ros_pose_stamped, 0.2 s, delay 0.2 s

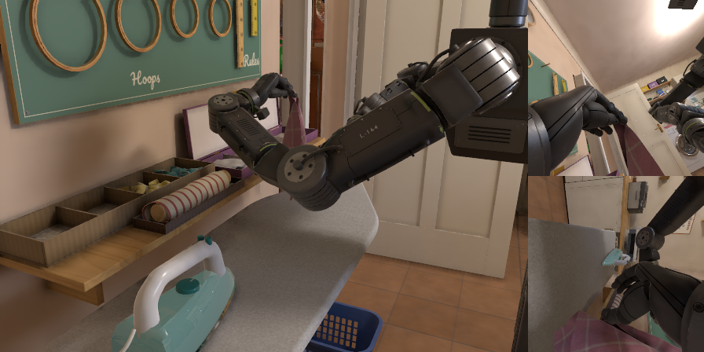R 403 16 1052, 68 30 -67, -35 93 6, 37, tips 12 15 104, 18 64 105, 3 64 105, -11 64 102, -23 66 92. L 495 17 1219, -36 -86 -37, -6 42 -91, 0, tips 10 -45 103, 21 -37 104, 4 -47 109, -11 -38 102, -23 -40 92. Base. Camera -9 1013 1366, 48 -82 -30, -86 -50 0
right_pose: {position: {x: 0.4030, y: 0.0162, z: 1.0517}, orientation: {x: -0.151, y: 0.900, z: 0.100, w: 0.396}}
right_gripper: {position: 0.0367}
right_thumb: {thumb_x: 0.0124, thumb_y: 0.0147, thumb_z: 0.1045}
right_index: {index_x: 0.0177, index_y: 0.0640, index_z: 0.1053}
right_middle: {middle_x: 0.0034, middle_y: 0.0638, middle_z: 0.1053}
right_ring: {ring_x: -0.0105, ring_y: 0.0643, ring_z: 0.1021}
right_little: {little_x: -0.0227, little_y: 0.0663, little_z: 0.0917}
left_pose: {position: {x: 0.4945, y: 0.0172, z: 1.2188}, orientation: {x: -0.072, y: -0.825, z: 0.535, w: 0.170}}
left_gripper: {position: 0.0000}
left_thumb: {thumb_x: 0.0102, thumb_y: -0.0454, thumb_z: 0.1026}
left_index: {index_x: 0.0207, index_y: -0.0372, index_z: 0.1039}
left_middle: {middle_x: 0.0040, middle_y: -0.0473, middle_z: 0.1094}
left_ring: {ring_x: -0.0106, ring_y: -0.0382, ring_z: 0.1024}
left_little: {little_x: -0.0228, little_y: -0.0397, little_z: 0.0920}
base: {forward: 0.0000, left: 0.0000, turn_left: 0.000}

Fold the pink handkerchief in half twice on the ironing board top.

right_pose: {position: {x: 0.4302, y: 0.0245, z: 1.0500}, orientation: {x: -0.191, y: 0.893, z: 0.117, w: 0.390}}
right_gripper: {position: 0.0364}
right_thumb: {thumb_x: 0.0123, thumb_y: 0.0142, thumb_z: 0.1044}
right_index: {index_x: 0.0177, index_y: 0.0647, index_z: 0.1053}
right_middle: {middle_x: 0.0033, middle_y: 0.0642, middle_z: 0.1054}
right_ring: {ring_x: -0.0106, ring_y: 0.0649, ring_z: 0.1021}
right_little: {little_x: -0.0228, little_y: 0.0661, little_z: 0.0917}
left_pose: {position: {x: 0.4947, y: 0.0173, z: 1.2187}, orientation: {x: -0.072, y: -0.825, z: 0.535, w: 0.170}}
left_thumb: {thumb_x: 0.0148, thumb_y: -0.0602, thumb_z: 0.0959}
left_index: {index_x: 0.0162, index_y: -0.0292, index_z: 0.0997}
left_middle: {middle_x: 0.0042, middle_y: -0.0326, middle_z: 0.1020}
left_little: {little_x: -0.0228, little_y: -0.0396, little_z: 0.0920}
base: {forward: -0.0001, left: -0.0001, turn_left: 0.000}
